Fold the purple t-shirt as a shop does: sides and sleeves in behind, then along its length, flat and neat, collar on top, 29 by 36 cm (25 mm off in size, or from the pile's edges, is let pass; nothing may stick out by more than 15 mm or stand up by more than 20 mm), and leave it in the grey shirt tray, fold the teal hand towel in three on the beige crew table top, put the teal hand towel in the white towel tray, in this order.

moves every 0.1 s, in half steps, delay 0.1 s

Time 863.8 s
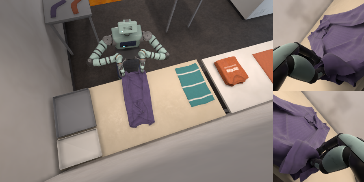C570 R477831419506598479529478407000t515537603i518550606m502548605e394797437 L528831431502598479492522597000t515463602i519450605m504452604e597813471

R499482511496500498500 L499482511494500500500
R499488508 L499486508
hold
hold
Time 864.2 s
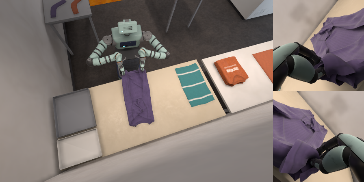C570 R477829420507597477529476407000t515537603i518550606m502548605e394796437 L528829433502597476492524597000t515463602i519450605m504452604e597811471

hold
hold
hold
L497496503
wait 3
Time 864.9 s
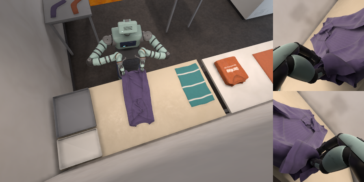C570 R477829420507597477529476407000t515537603i518550606m502548605e394796437 L528829432502597476492524597000t515463602i519450606m504451604e597810471

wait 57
B492500500
B479500500
R498492510497500500500 B467500500
B462500500
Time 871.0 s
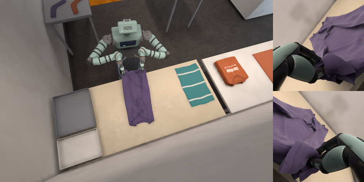C570 R475829427507597477529476407000t515537603i518550606m502548605e392796445 L527829440502597477492523597000t515463602i519450606m504451605e596810479

B468500500
R502500499 B482500500
Lt502473484
hold
